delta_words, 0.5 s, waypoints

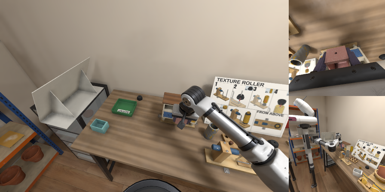R 193 489 371, 7 97 25, -97 0 26, 56. Base. Camera 617, 0 65 76, 100 0 0

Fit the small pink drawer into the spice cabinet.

R right 7 up 1 away 30 tipaway 0 close 10 B500500500
